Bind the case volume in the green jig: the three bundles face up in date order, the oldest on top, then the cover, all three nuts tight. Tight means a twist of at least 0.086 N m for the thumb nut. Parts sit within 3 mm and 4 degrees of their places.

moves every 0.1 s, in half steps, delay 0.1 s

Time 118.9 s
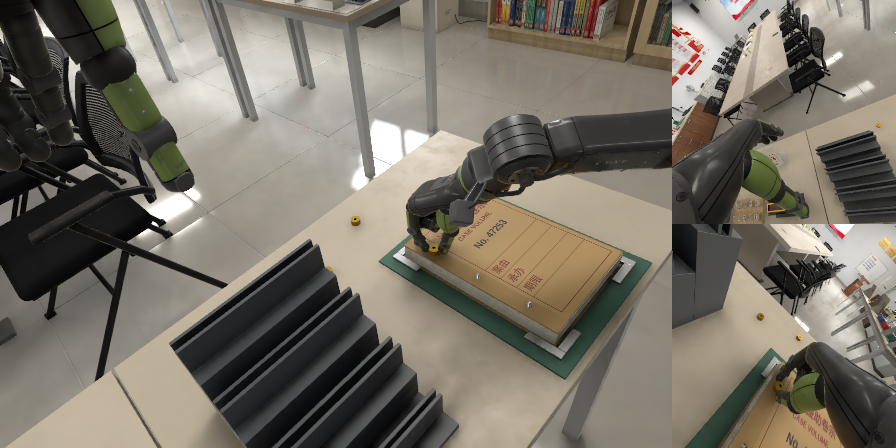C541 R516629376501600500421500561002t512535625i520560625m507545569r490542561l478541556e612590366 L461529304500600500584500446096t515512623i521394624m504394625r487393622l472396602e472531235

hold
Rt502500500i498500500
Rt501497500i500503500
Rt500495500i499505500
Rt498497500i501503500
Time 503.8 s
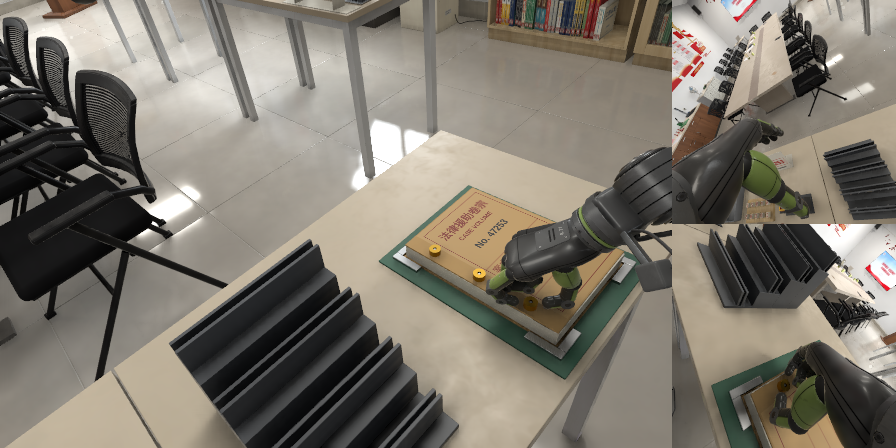C541 R543633347500600501402500522015t517526606i517568608m506544574r490540566l479539560e637557358 L461506304500600500584500446096t515512623i521394624m504394625r487393622l472396602e471508235

hold
hold
R499498498
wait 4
R502500499
hold
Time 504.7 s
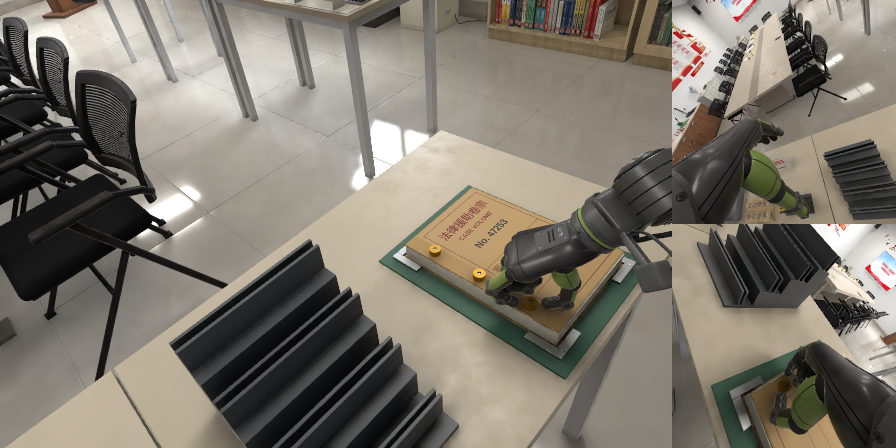C541 R543634347500600501402499522015t517526606i517568608m506544574r490540566l479539560e637558358 L461506304500600500584500446096t515512623i521394624m504394625r487393622l472396602e471508235

R502500499
hold
R501500497
R499500498
R499500498
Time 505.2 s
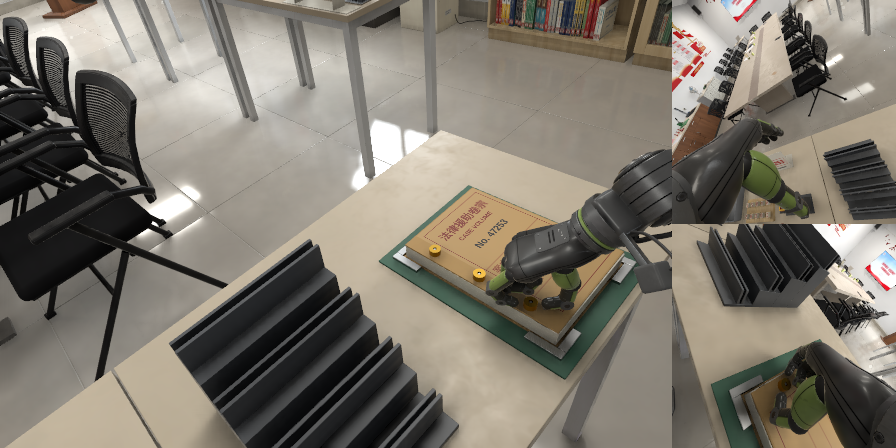C541 R543634347500600501402499522015t517526606i518568608m506544574r490540566l478539560e637558358 L461506304500600500584500446096t515512623i521394624m504394625r487393622l472396602e471508235

R501500497
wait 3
Rt500505500i500495500
hold
Ri500495500
Ri500495500
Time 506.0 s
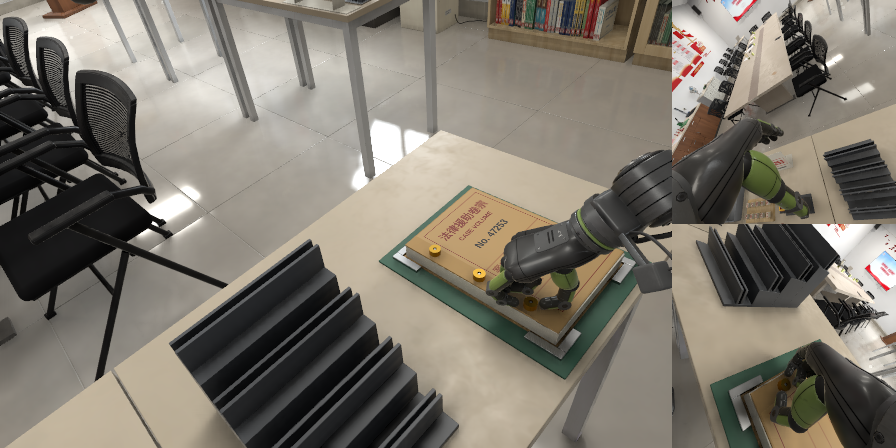C541 R543634347499600501402499522009t517529606i518565608m506543574r490540566l478539560e637558358 L461506304500600500584500446096t515512623i521394624m504394625r487393622l472396602e471508235

Ri500495500
Rt500498500i500495500
Rt500497500i501495500
Ri501495500
Rt501500500i500499500
